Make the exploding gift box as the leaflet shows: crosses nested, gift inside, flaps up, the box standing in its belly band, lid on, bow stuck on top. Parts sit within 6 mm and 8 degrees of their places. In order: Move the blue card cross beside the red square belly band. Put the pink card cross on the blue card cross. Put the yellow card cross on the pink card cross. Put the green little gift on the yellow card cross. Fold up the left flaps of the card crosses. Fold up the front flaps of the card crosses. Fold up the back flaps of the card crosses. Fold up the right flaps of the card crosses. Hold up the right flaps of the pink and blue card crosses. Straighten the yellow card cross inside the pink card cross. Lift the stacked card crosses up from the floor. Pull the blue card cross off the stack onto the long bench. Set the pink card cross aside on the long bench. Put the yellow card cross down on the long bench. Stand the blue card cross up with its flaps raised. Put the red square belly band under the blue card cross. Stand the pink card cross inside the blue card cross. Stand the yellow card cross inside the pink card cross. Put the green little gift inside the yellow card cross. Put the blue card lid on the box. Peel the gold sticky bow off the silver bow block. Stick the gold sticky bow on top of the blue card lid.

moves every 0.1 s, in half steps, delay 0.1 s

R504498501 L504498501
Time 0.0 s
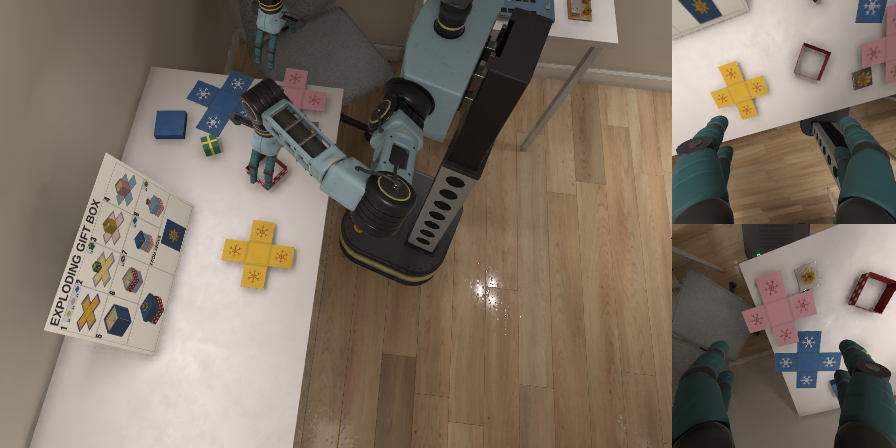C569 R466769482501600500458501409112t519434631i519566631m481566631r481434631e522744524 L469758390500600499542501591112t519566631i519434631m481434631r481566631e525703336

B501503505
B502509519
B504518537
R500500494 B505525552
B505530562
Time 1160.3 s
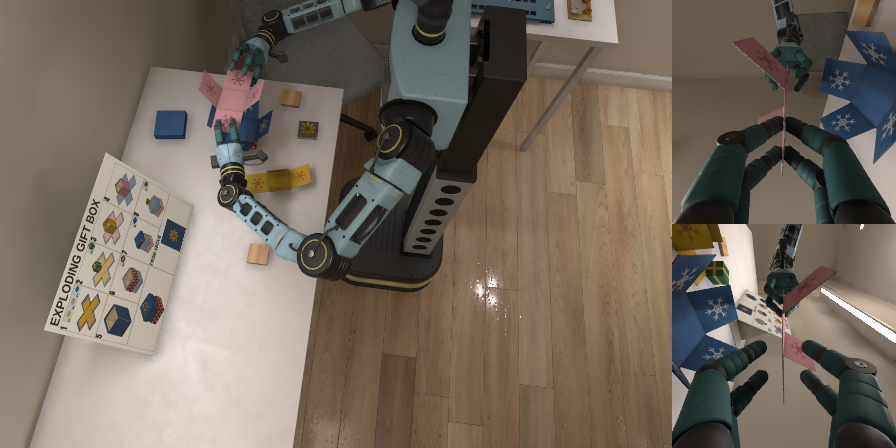C569 R440789470460489409505401510033t518476631i519525631m481525631r481475631e534773532 L435784428481506598499600494000t518505631i519494631m481493631r481504631e499752328

Rt500505500i500495500m500495500r500505500
Rt500505500m500495500r500505500
Rt500505500i500496500m500495500r500505500
Rt500505500i500496500m500495500r500505500
Rt500505500i500496500m500495500r500505500
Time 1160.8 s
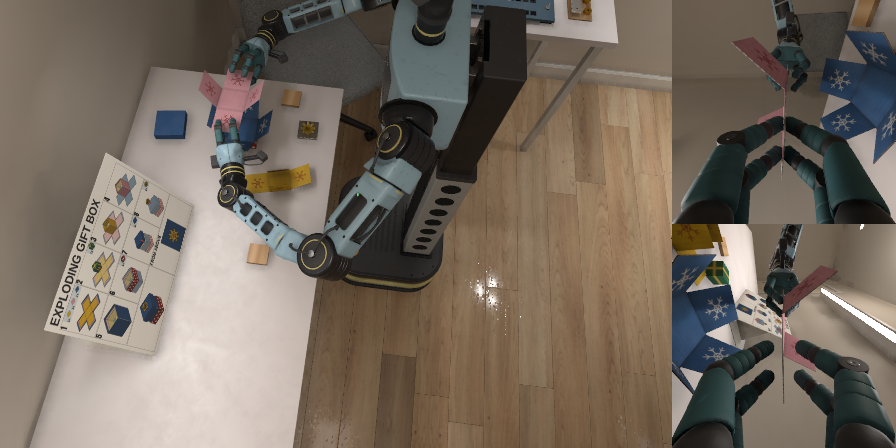C569 R440789470460489409505401510020t518483631i519519631m481518631r481482631e534773532 L435784428481506598499600494000t518505631i519494631m481493631r481504631e499752328

Rt500505500i500496500m500495500r500505500
Rt500505500i500496500m500495500r500505500
Rt500505500i500496500m500495500r500505500
Rt500505500i500496500m500495500r500505500
Rt500505500i500496500m500495500r500505500
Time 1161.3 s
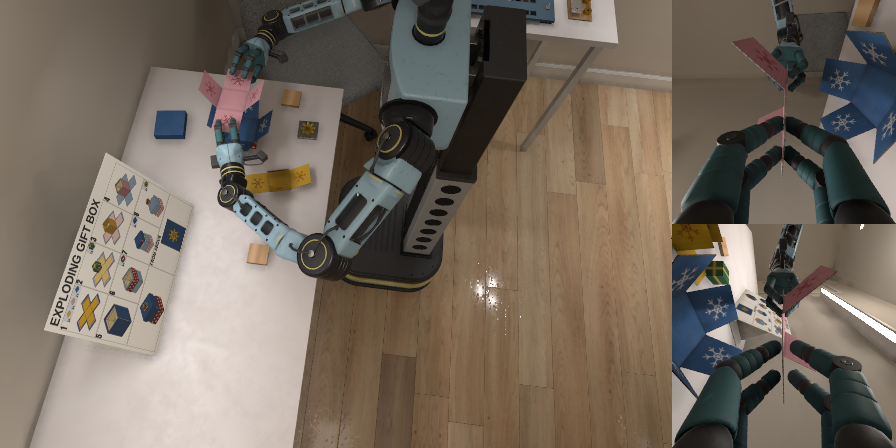C569 R440789470460489409505401510006t518491631i519513631m481511631r481489631e534773532 L435784428481506598499600494000t518505631i519494631m481493631r481504631e499752328

Ri500496500m500495500r500505500 Li500527482m500517491r500482490
Rt500500499i500496500m500500499r500504500
Rt500505497i500494497m500492496r500507496
Rt500511495i500486493m500484492r500515492
Rt500515493i500480489m500477488r500520488
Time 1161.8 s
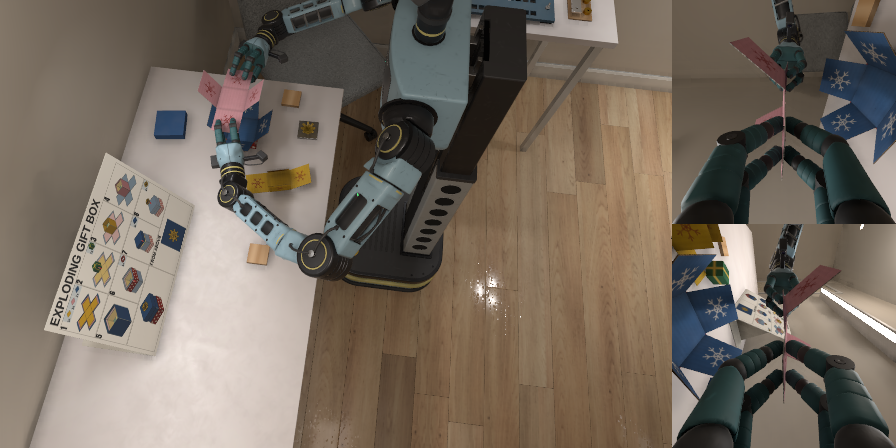C569 R440789470460489409505401510000t518494631i519509631m481508631r481494631e534773532 L435784428481506598499600494000t518505631i519494631m481493631r481504631e499752328

Ri500481490m500478488
Rt500513493
R502496502504500499500i500482490
R502494502508500499500
R504488501516500498500e506492513
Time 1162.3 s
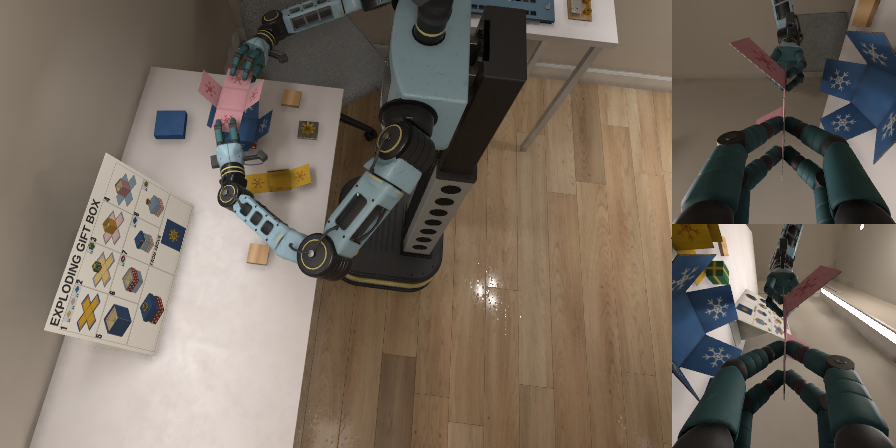C569 R440789470460489409505401509000t518496630i519507630m481507630r481495630e534773532 L435784428481506598499600494000t518505631i519494631m481493631r481504631e499752328

R504484499522502497500
R502482500528502496500
R502480500530502498500
R502480502530500498500
R502482500530500496500
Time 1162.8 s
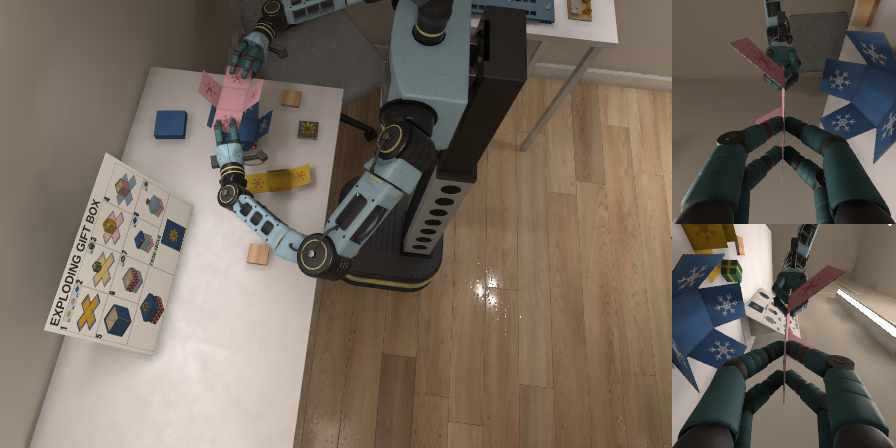C569 R440786470459504409503400494000t518496630i519507630m481506630r481495630e536769537 L435784428481506598499600494000t518505631i519494631m481493631r481504631e499752327

R502480498530500496500
R501482496530502496500
R501480496530502496500
R501480496530500496500
R503480495532500496500
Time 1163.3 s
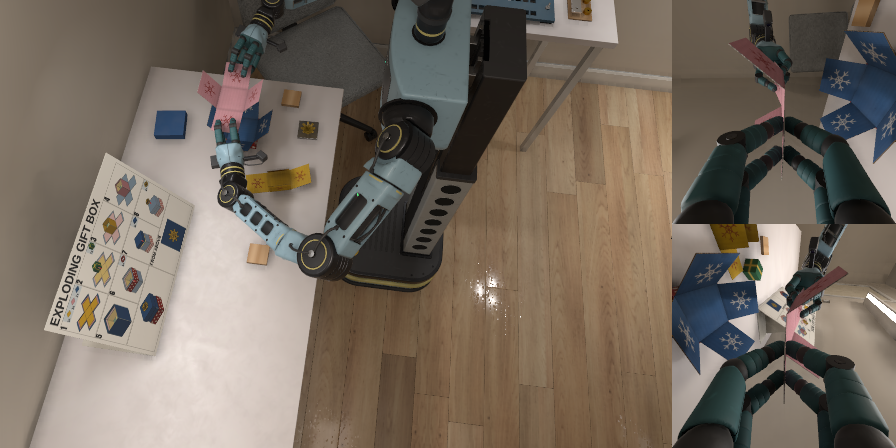C569 R440783470459524412501404473000t518496630i519507630m481506630r481495630e534760544 L435784428481506598499600494000t518505631i519494631m481493631r481504631e499752327

R503480494532500496500
R503482494530502496500
R503482492530502496500
R501484492530502496500
R501482492530500498500
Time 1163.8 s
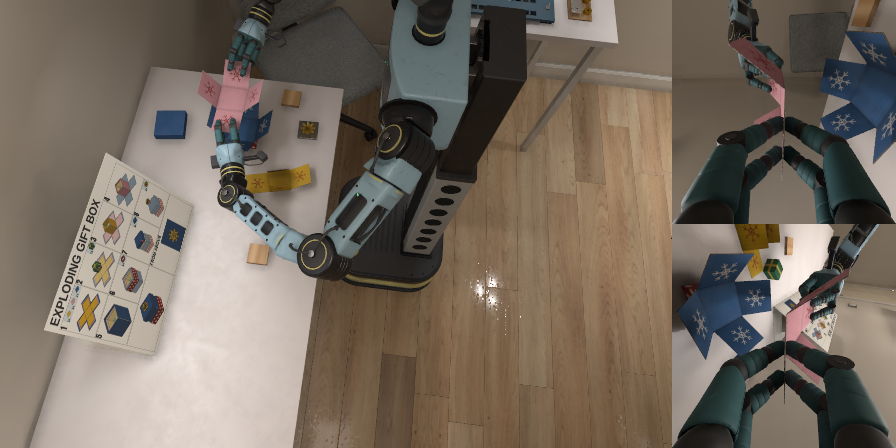C569 R440780469459544420498412453000t518496630i519507630m481506630r481495630e530751548 L435784428481506598499600494000t518505631i519494631m481493631r481504631e499752327

R501484492530500496500
R501484492530500496500e467468498
R501484490532502496500
R501484490532502496500
R500484488532502498500 Lm500516492
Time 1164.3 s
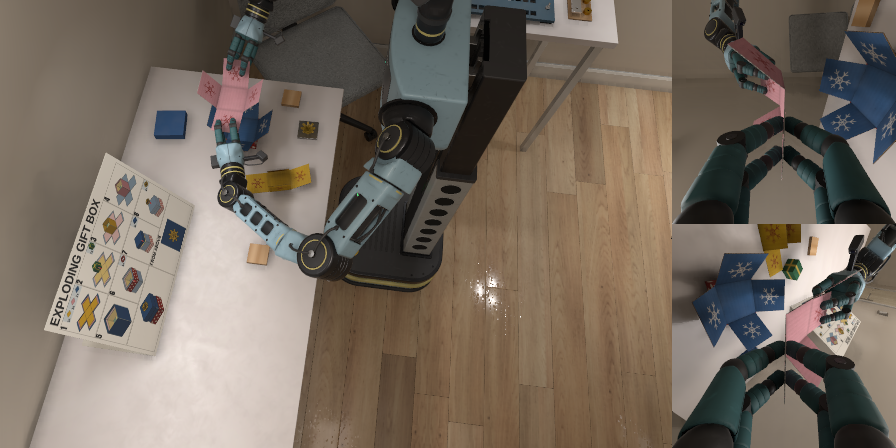C569 R440777468461561431496424435000t518496630i519507630m481506630r481495630e525745549 L435784428481506598499600494000t518505631i519494631m481493631r481504631e499753327

R501484490532502498500
R502486488532502496500
R502486488534502495500
R500488486534502495500
R500488484534502497500
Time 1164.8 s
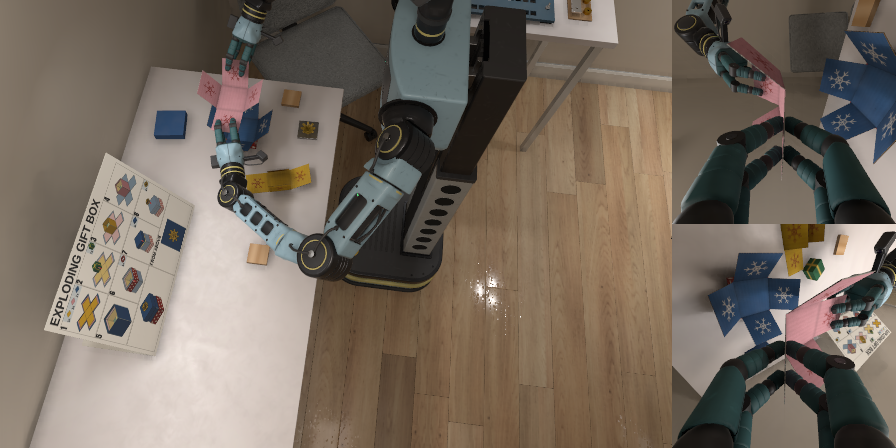C569 R440774466462576447493441420000t518496630i519507630m481506630r481495630e517740546 L435784428481506598499600494000t518505631i519494631m481493631r481504631e499753327

R498488484534502497500
R498490484536502495500
R498490484536502495500
R500490484536502495500
R502490484536502497500
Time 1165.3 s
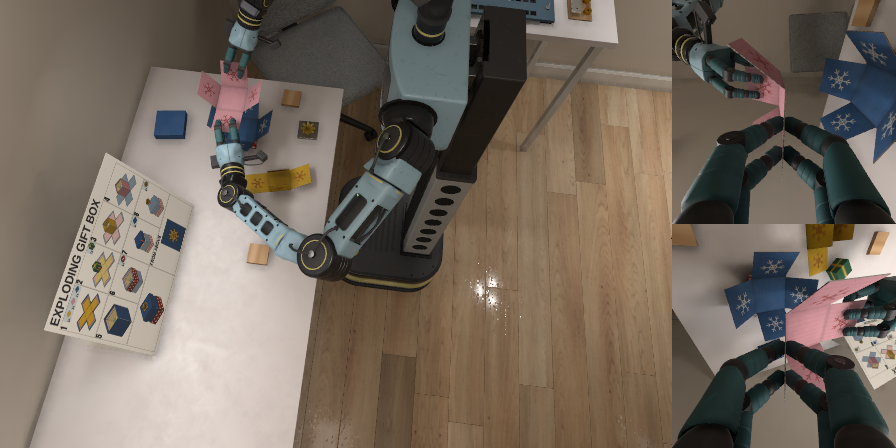C569 R439773463463587468491462408000t518496630i519507630m481507630r481495630e507736539 L435784428481506598499600494000t518505631i519494631m481493631r481504631e499753327

R502492482534502497500
R500494482534502497500
R500496482534502495500
R500498482536502495500e458466441
R501498480536502497500
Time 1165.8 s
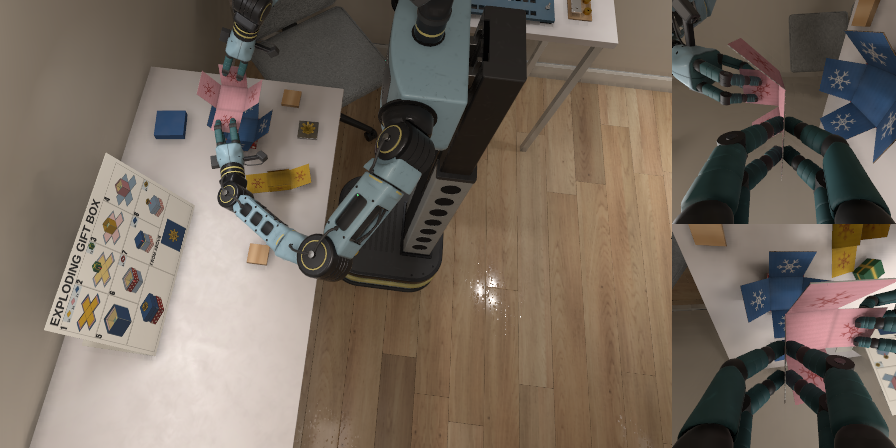C569 R439771460466593491490486401000t518496630i519507630m481507630r481495630e498732529 L435784427481506598499600494000t518505631i519494631m481493631r481504631e499753327

R501498480536502497500
R502498482534502497500
R502500482534502495500
R500502484534502495500e475476433
R500502484534502497500
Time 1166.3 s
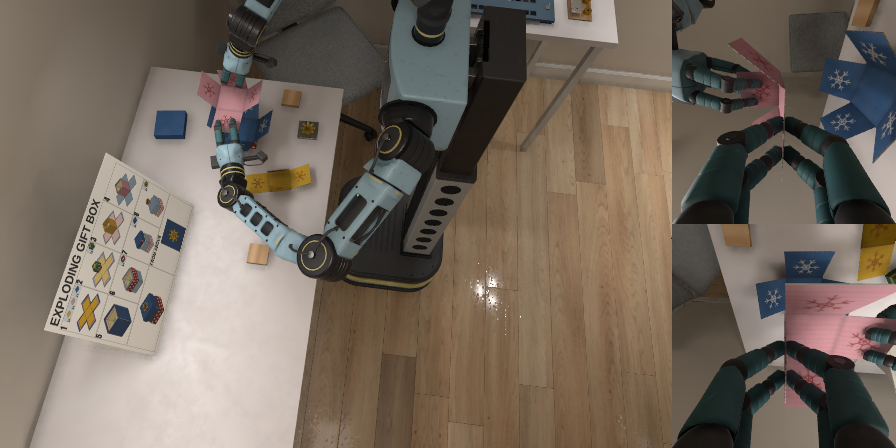C569 R438771457469594515489512401000t518496630i519507630m481507630r481495630e491726516 L435784427481506598499600494000t518505631i519494631m481493631r481504631e499753327

R500502486530502498500
R500502488526502498500
R501500492520502499500
R501500494516502500500
hold
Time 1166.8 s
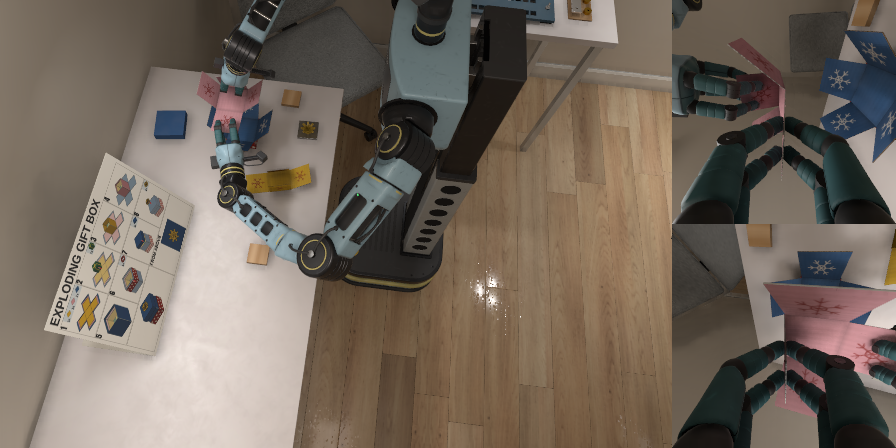C569 R438772454471589534488532406000t518496630i519507630m481507631r481495630e487722504 L435784427481506598499600494000t518505631i519494631m481493631r481504631e499752328

hold
hold
R502500502498500500500
R503498504492500501500
R503498508484500502500
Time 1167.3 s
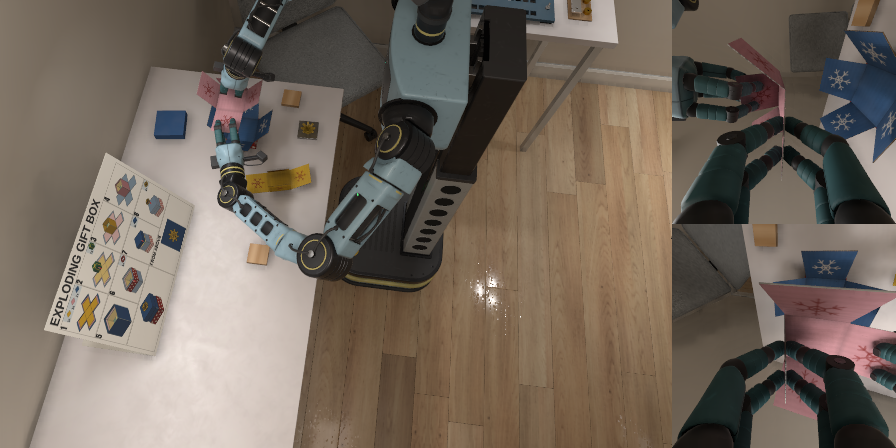C569 R438772454471588538488536408000t518496630i519507630m481507631r481495630e487722502 L435784427481506598499600494000t518505631i519494631m481493631r481504631e499752328

R504496514474500504500i500483491m500478487
R505494520464500505500
R505494524458500506500
R505496525456500506500
R505498525456500504500
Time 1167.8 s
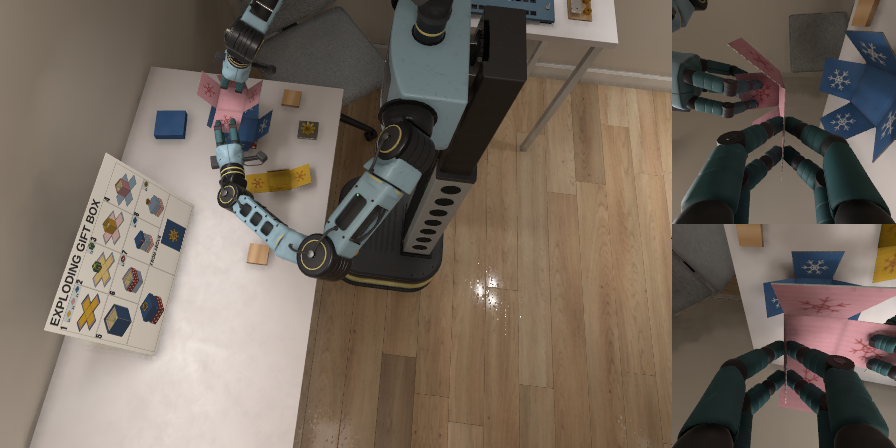C569 R438771456469593522488519403000t518496630i519507630m481507631r481495630e489724512 L435784427481506598499600494000t518505631i519494631m481493631r481504631e499752328

R505500524456498504500
R505500524456498504500
R505502524456498506500
R503502524454500506500
R503504524456500506500
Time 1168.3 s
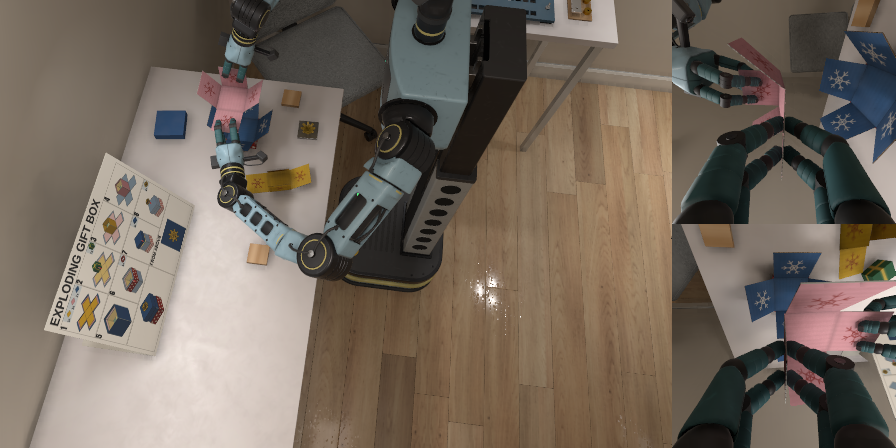C569 R439771460466594493490488401000t518496630i519507630m481507630r481495630e498730528 L435784427481506598499600494000t518505631i519494631m481493631r481504631e499752328

R503506524456498504500
R505508522456498504500
R505508522456498506500
R505508522456500506500
R505512522456500506500
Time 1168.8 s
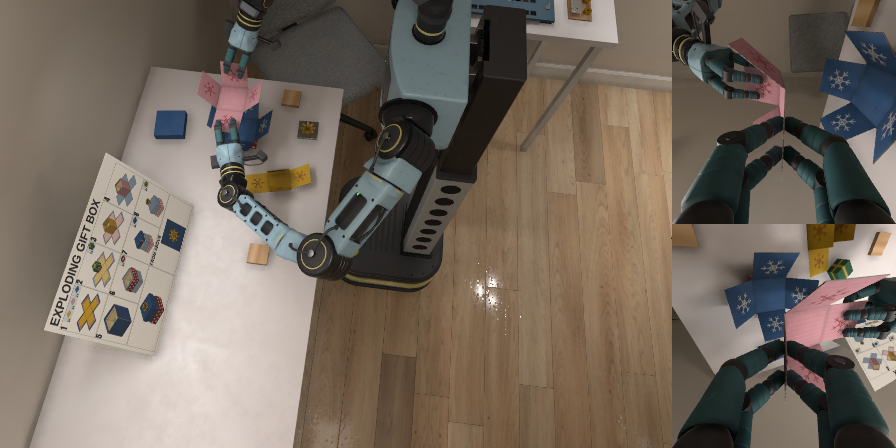C569 R439773463463586464491458409000t518496630i519507630m481507630r481495630e509736540 L435784428481506598499600494000t518505631i519494631m481493631r481504631e499752328

R505514520456498504500e555520537
R502514518454498506500 Lm499515493r499483491
R502514516456498506500
R502512514460500505500
R502512512466500505500
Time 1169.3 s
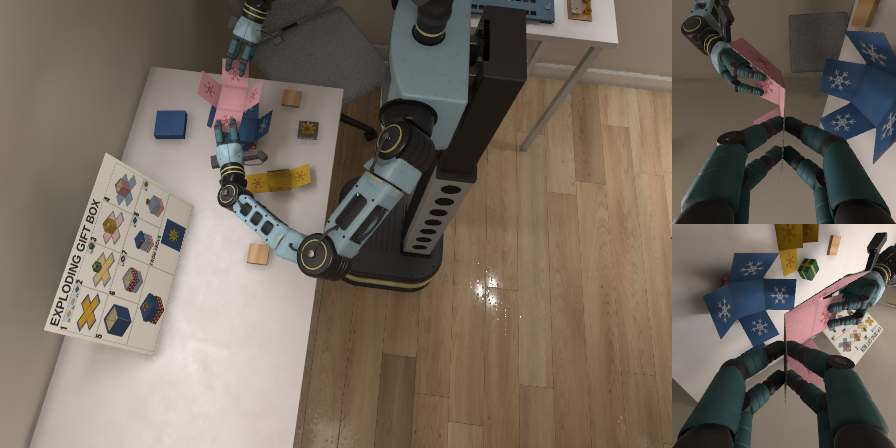C569 R439775467461569439494432427000t518496630i519507630m481506630r481495630e521741548 L435784428481506598499600494000t518505631i519494631m481493631r481504631e499752327

R501510510472500504500
R501508508480500503500
R501504504488500502500
hold
hold
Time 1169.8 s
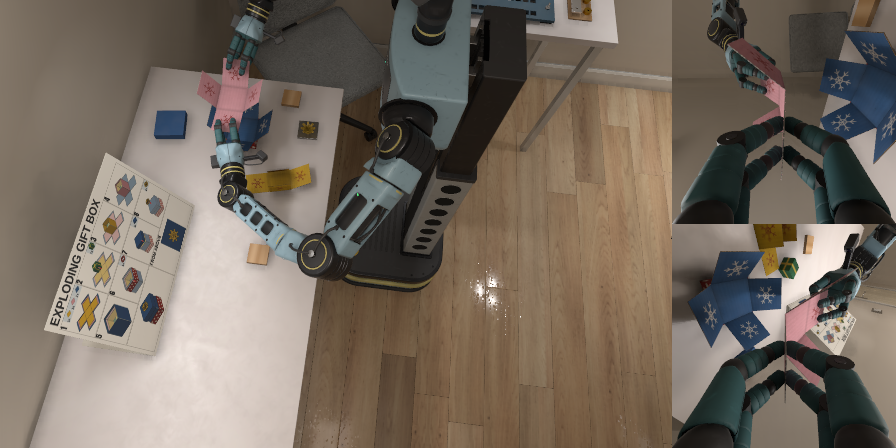C569 R439777468460556428496420440000t518496630i519507630m481506630r481495630e526744549 L435784428481506598499600494000t518505631i519494631m481493631r481504631e499752327

hold
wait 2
L502498500496500501500
L502494500490500501500
Ri500484491m500477486 L502490502482500502500
L504484501474500504500
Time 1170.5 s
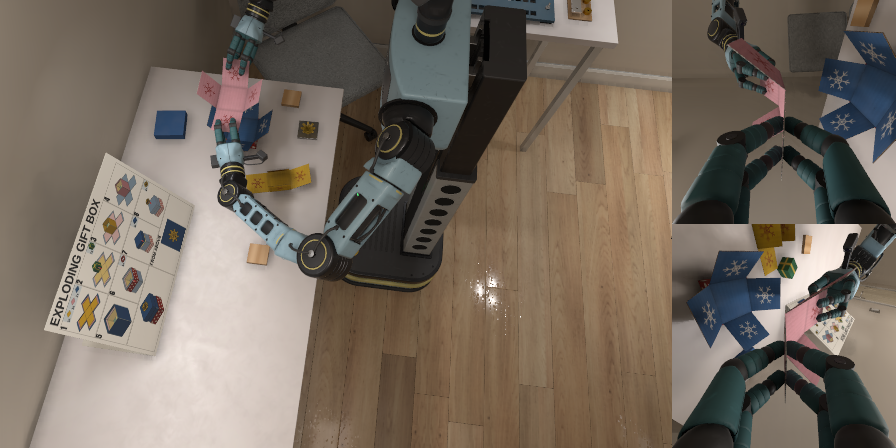C569 R439777468460555427497419441000t518496630i519507630m481506630r481495630e526745549 L435784428481508598499600492000t518505631i519494631m481493631r481504631e499752327

L505482503468500504500
L505480505464500505500
L505480505462500505500
L503480506462500505500
L503482508462498505500
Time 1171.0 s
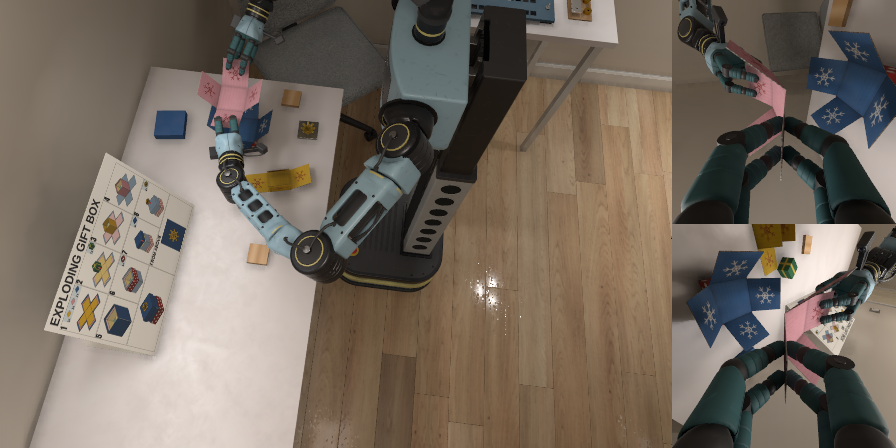C569 R439777468460555427497420441000t518496630i519507630m481506630r481495630e526745549 L435781428480528594497596471000t518505631i519494631m481493631r481504631e496741324

L503482508464498505500
L503482508464498505500
L503480508462500505500
L503480510462500503500
L503482510462500503500
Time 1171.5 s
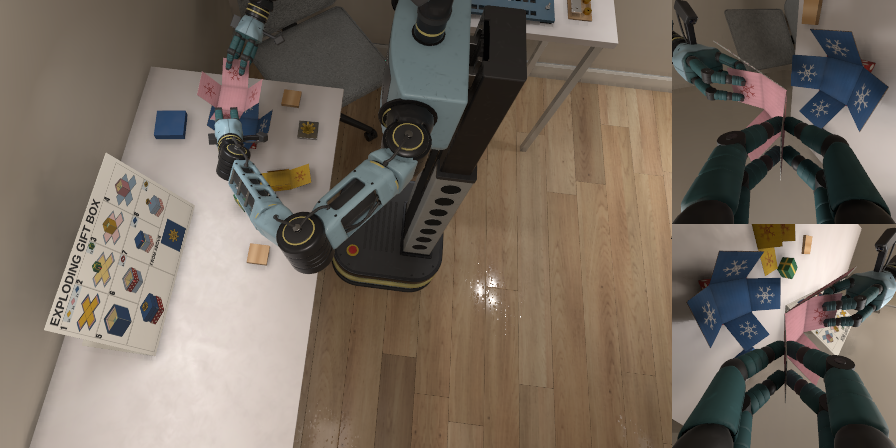C569 R439777468460555427497420441000t518496630i519507630m481506630r481495630e526745549 L435778430477550584494585448000t518505631i519494631m481492631r481504631e490723326

L503484510462498503500
L503486510462498505500
L504486512460498505500
L504486512460498505500
L504486512460498505500
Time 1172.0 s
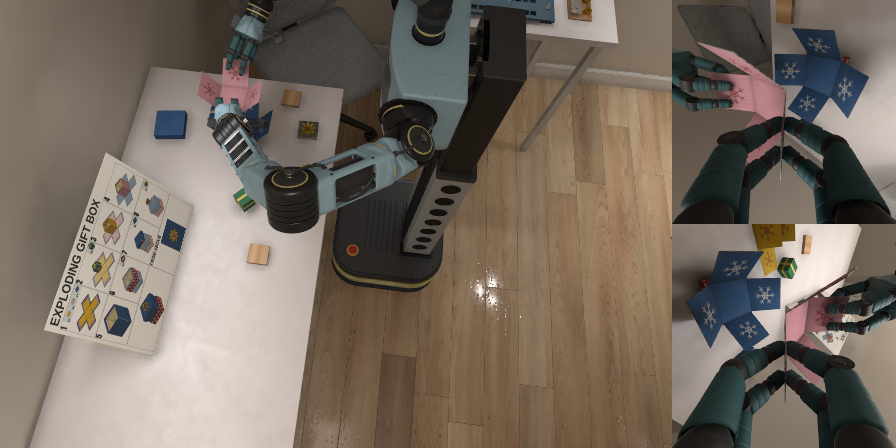C569 R439777468460555427497419441000t518496630i519507630m481506630r481495630e526745549 L436776431475569568492569428000t518505631i519494631m481493631r481504631e485698339

L504488514462498505500e505420596
L504490514462498505500
L504490514462498503500e508450586
R502498500 L504490514462498505500
L504490516462498505500
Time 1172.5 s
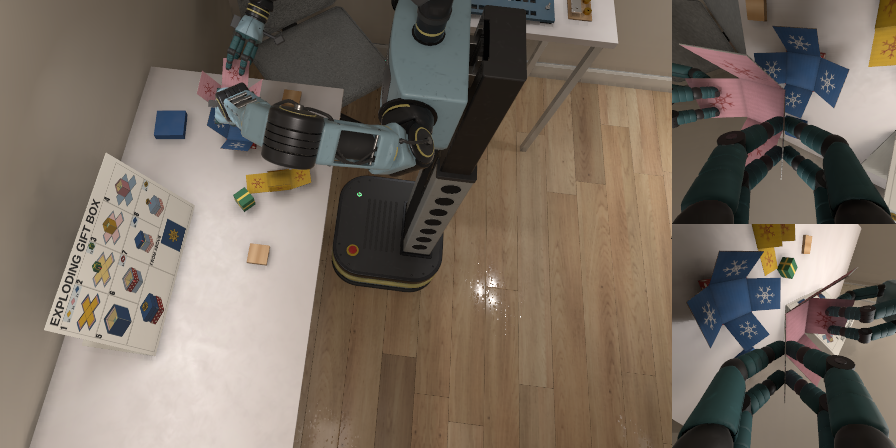C569 R439777468460555427497419441000t518496630i519507630m481506630r481495630e526745549 L436774434472583548492547412000t518505631i519495631m481493631r481504631e486681358

L504492518462498505500
L504492518462498505500
L506494517462498505500e508492576
L506496517462500505500
L504496516462498505500
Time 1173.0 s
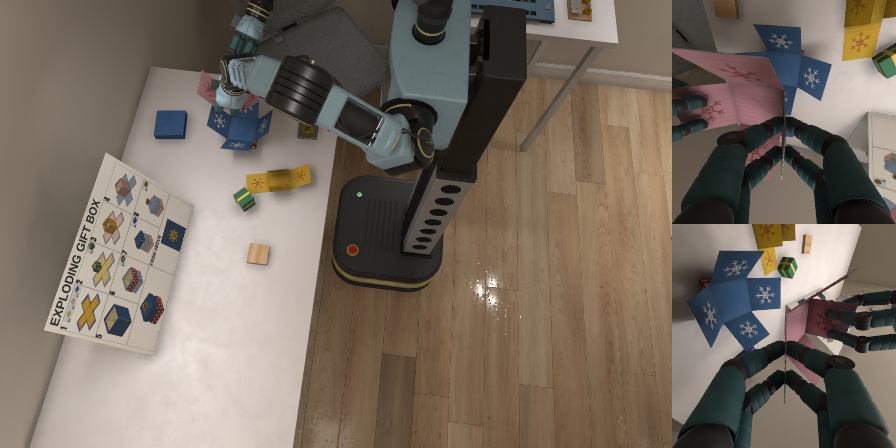C569 R439777469459555427497419441000t518496630i519507630m481506630r481495630e526745549 L436773437469592524492522403000t518505631i519495631m481493631r481504631e489675376

L504498516464498505500
L504498516464498505500t501484491i499526482m499515492r499483491
L506500515464500505500
L506500515462500505500
L506502515462500505500e499530565
